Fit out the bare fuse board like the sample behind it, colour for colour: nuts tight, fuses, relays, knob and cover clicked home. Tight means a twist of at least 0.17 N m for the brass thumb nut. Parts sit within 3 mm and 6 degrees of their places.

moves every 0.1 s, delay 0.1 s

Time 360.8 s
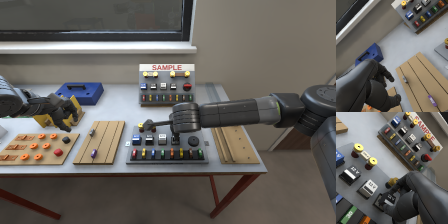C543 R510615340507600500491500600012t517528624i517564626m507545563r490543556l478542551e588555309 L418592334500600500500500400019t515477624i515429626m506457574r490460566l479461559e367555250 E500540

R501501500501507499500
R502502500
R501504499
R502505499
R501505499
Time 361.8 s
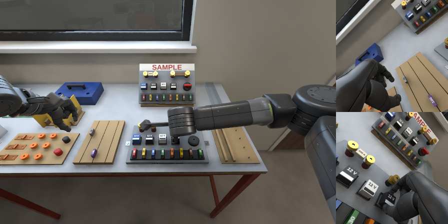C543 R511617340507600501499499600012t517528624i518564626m507545563r490543556l478542551e586556310 L418592334500600500500500400019t515477624i515429626m506457574r490460566l479461559e367555251 E500540

R502512500499500500500
R502513500
R502513500
R502515500
R501500501
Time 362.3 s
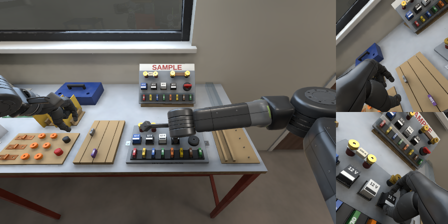C543 R510619341506600501499499600012t516527624i517563625m507545563r490543556l478542551e586557310 L418592334500600501500501400019t515477624i515429626m506457574r490460566l479461559e367555251 E500540

R502499500
Rt501528490
hold
hold
hold
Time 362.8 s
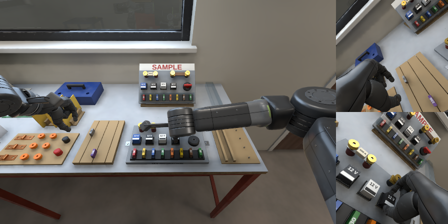C543 R510619340507600500499500600012t516526624i518563625m507545563r490543556l478542551e586557310 L418592334500600500500500400019t515477624i515429626m506457574r490460566l479461559e367555250 E500540

R502500500t501519495i501483494
R503497500t500504499i500496499
R506487500t500499500i500501500
R512476502t500499500i501501500
R528474509500500501500t500499500i501502500
R545482517t500497500i500504500m500500502r500499502l500499501e540489481
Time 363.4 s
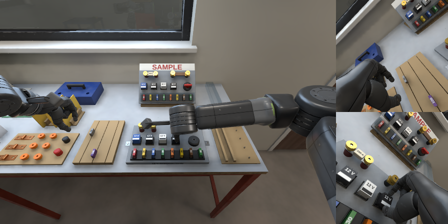C543 R513613340507600500499500600015t517524624i518564625m507545563r490543556l478542551e591554307 L419592334500600500500500400019t515477624i515429626m506457574r490460566l479461559e367555250 E500540

R557491521500500502500t499496500i498506500m500499506r500497503l500500503e548494474
R559495522t498504500i497499500m499499511r500498510l501497509e547497471
R557498521500500502500t499505499i498498499l501498507e543501470
R556498522500500502500t500514497i500489497m500500503r500501504l501499503e538502470
R556499522t500504500i500498500m500500502r500500502l500500501e533502471
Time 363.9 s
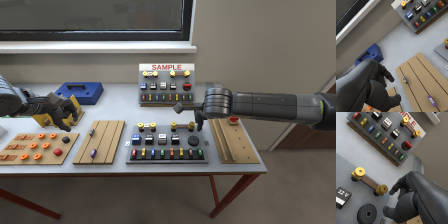C543 R538610351504600500499500600013t515526624i515566625m506543573r490540565l479539559e612553294 L418592334500600500500500400019t515477624i515429626m506457574r490460566l479461559e366555250 E500540

R556499522501500502500t500506499i500495499m500501500r499500500e530502471
R558501522t499496502i499504502m500500501r500500501
R559502522500500502500t500502500i500498500
R559501523t501511497i502490497m500500498r500500498l501500498
R556500522500500501500t500499500i500501500m500500501r500500501l501500500
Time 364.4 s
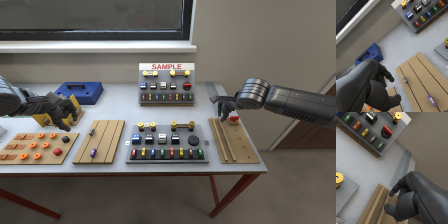C543 R566610362501600500499500600007t515531624i515562625m506543574r490540565l478539559e623554281 L418591334500600500500500400019t515477624i515429626m506457574r490460566l479461559e366555250 E500540

R545503518501500501500m500500501l500500501e509500487
R532506512
R517509506
R506510501500500500500
R499507499
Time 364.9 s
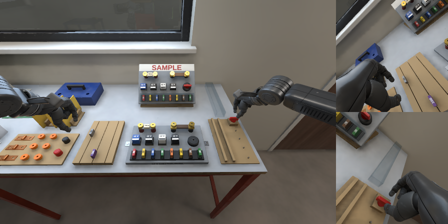C543 R582614369500600500498500600009t515530624i515564625m506543574r490540566l478539560e626556278 L418592334500600500500500400019t515477624i515429626m506457574r490460566l479461559e366555250 E500540

hold
hold
hold
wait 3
R499499499
hold
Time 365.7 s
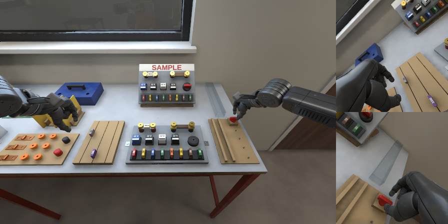C543 R582615369500600500498500600009t515529624i515564625m506543574r490540566l478539560e626556278 L418592334500600500500500400019t515477624i515429626m506457574r490460566l479461559e366555250 E500540

hold
hold
R500504500
R500508500500501500500
R499511500
R500509500
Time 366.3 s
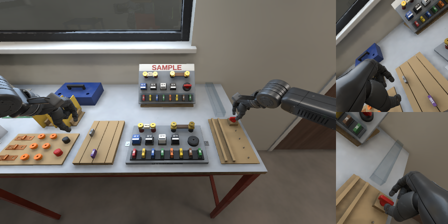C543 R582617369500600500499500600009t515529624i515564625m506543574r490540566l478539560e625557279 L418592334500600500500500400019t515477624i515429626m506457574r490460566l479461559e366555250 E500540

R500505500
hold
R500500499
Rt500502500i500499500
Rt500505500i500497500
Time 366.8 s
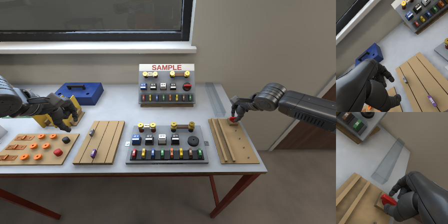C543 R582620369500600500499500600009t515530624i515564625m506543574r490540566l478539560e625558279 L418592334500600500500500400019t515477624i515429626m506457574r490460566l479461559e366555250 E500540

hold
Rt500504500i500497500
Rt500504500i500496500
R500499500
Rt500504500i500496500
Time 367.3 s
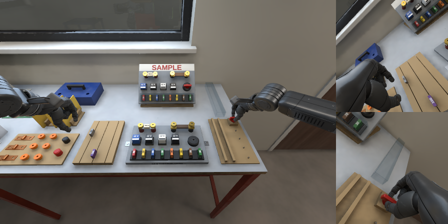C543 R582620369500600500499500600001t515536624i516559625m506543574r490540566l478539560e625558279 L418592334500600500500500400019t515477624i515429626m506457574r490460566l479461559e366555250 E500540

Rt500501500i500499500
Rt501510497i502490497m500500498r500500498l501500499
Rt502519492i503481492m500500497r500500497l501500497
Rt503525488i505476488m500500497
Rt503524489m500500497r500500497l501500497
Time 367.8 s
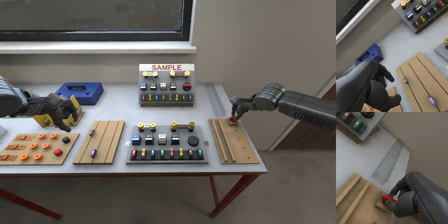C543 R582620369500600500499500600000t515538624i516557625m506544572r490540564l479539557e625558279 L418592334500600500500500400019t515477624i515429626m506457574r490460566l479461559e366555250 E500540

R500498500t503525489i505476489m500500497r500500497l501500497
R500491500m500500497r500500497
R500482500m500500497r500500497l500500498
R497471497m500500497r500500497l500500498
R491465492
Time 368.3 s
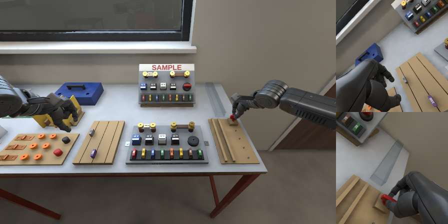C543 R581614369500600500499500600000t515538624i516557625m507544567r491540559l479539554e625556279 L418592334500600500500500400019t515477624i515429626m506457574r490460566l479461559e366555250 E500540

R475471483m500500497r500501498l500501498
R459484475e497491504
R450494471e493493510
R449498470m500501498r499501499l500501499e490494513
R450499470
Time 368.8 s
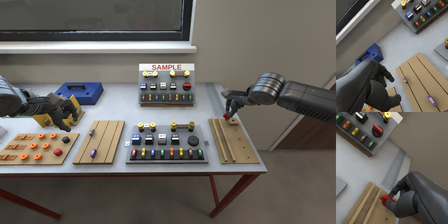C543 R563606358500600500499500600000t515538624i516557625m507544564r490541557l479540552e624552281 L418592334500600500500500400019t515477624i515429626m506457574r490460566l479461559e366555250 E500540

R449498471
R450500472r500501499l500501499
R450499472
R450500472e472496527
R453502472e471495526
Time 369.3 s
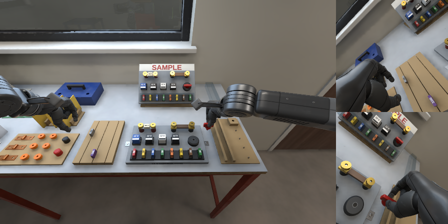C543 R539606345500600500499500600000t515538624i516557625m507545563r490542556l478542551e614552292 L418592334500600500500500400019t515477624i515429626m506457574r490460566l479461559e366555250 E500540

R466508479
R480514487
R493515495
R499511498
R502506500
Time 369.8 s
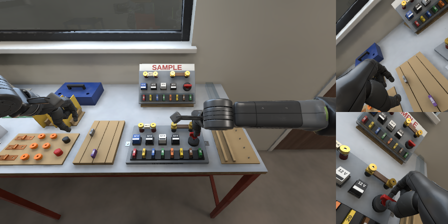C543 R529612339500600500500500600000t515538624i516557625m507545563r490542556l478542551e607553298 L418592334500600500500500400019t515477624i515429626m506457574r490460566l479461559e367555250 E500540

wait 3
R501499499
hold
hold
R502499499
hold
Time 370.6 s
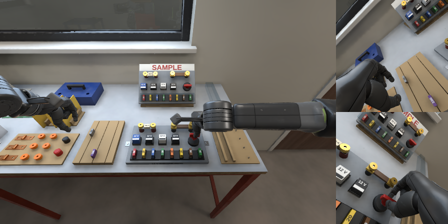C543 R529612339500600500499500600000t515538624i516557625m507545563r490542556l478542551e607554298 L418592334500600500500500400019t515477624i515429626m506457574r490460566l479461559e367555250 E500540

hold
Rt505524489r500501500
hold
R501499500500501500500
R500500502500502500500
R500501502
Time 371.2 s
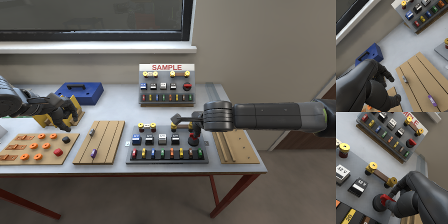C543 R529612339500600500500500600000t515538624i516557625m507545563r490543556l478542551e607554298 L418592334500600500500500400019t515477624i515429626m506457574r490460566l479461559e367555250 E500540

R500503501
R501504500
R501505500
R501505500
R501506499
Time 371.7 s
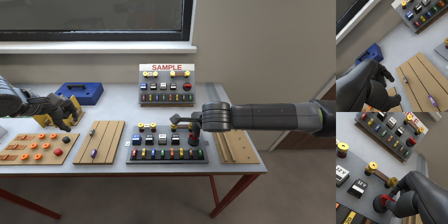C543 R529614340500600500501500600000t515538624i516557625m507545563r490543556l478542551e606555299 L418592334500600500500500400019t515477624i515429626m506457574r490460566l479461559e367555250 E500540

R501506499
R501505499
R501505500
R501506500
R501507500500501501500
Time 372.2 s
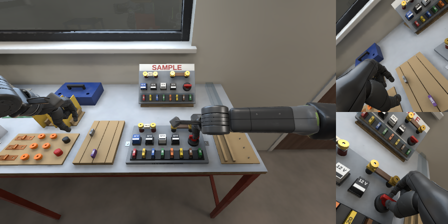C543 R529617340500600500501500600000t515538624i516557625m507545563r490543556l478542551e606557299 L418592334500600500500500400019t515477624i515429626m506457574r490460566l479461559e367555251 E500540

R501509500
R501510500
R501512501
R501514501t503525489
R501500501499500500500
